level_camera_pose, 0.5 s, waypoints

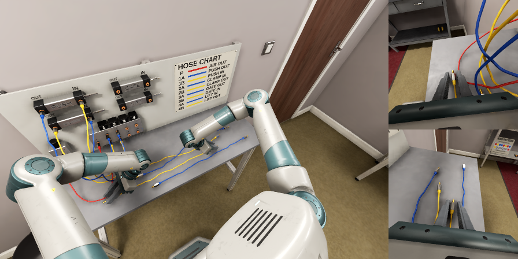R 171 842 610, 60 71 37, 53 0 -85, 24. L -338 843 296, -60 70 -37, -52 1 85, 24. Base. Camera 868, 5 75 65, 100 -6 0
R543710402560571537553500415024 L415711324440570463448501585024 B500500500

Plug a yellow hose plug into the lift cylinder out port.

R543713402559571539555500416024 L416714324440571462447500585024
